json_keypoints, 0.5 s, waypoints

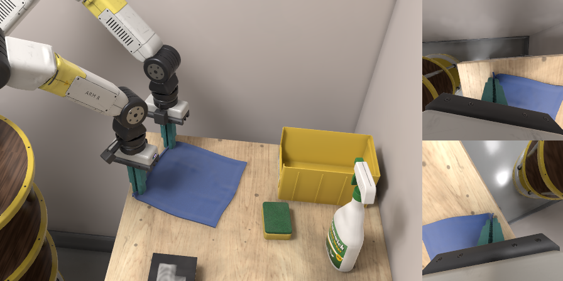R 578 19 915, 8 -2 -100, -95 29 -8, 5. L 631 194 915, 7 -2 -100, 95 -29 8, 4. Camera 782 -890 1951, -2 73 -68, 99 8 5
{"right": {"points": [568.3, 20.8, 1034.5, 589.3, 15.1, 915.9, 565.8, 22.3, 913.9]}, "left": {"points": [621.6, 197.0, 1035.1, 641.9, 190.7, 916.4, 619.3, 197.7, 914.5]}}

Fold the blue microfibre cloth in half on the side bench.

{"right": {"points": [569.7, 20.0, 1033.0, 588.3, 14.7, 914.1, 569.3, 20.6, 912.5]}, "left": {"points": [624.0, 196.2, 1034.1, 642.4, 190.4, 915.3, 623.4, 196.3, 913.7]}}
